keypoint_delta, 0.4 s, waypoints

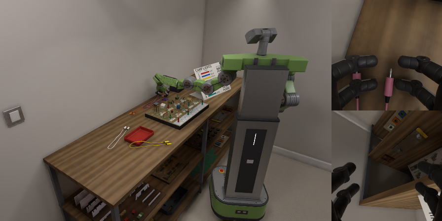R 803 891 2007, -5 82 57, -100 0 -9, 90, tips 19 -53 147, 18 53 146, -18 53 147, -18 -53 147. L -25 908 2056, 17 85 50, 93 2 -36, 25, tips 19 22 130, 18 -19 130, -18 -20 129, -18 19 130. Base. Camera 921, 0 47 89, 100 0 0

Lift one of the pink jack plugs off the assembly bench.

R499500500505500502496500501t500500500i500500501m500500500r500500500 L501508500486499505521501491t500494499i500508498m500507499r500493498 B500500500
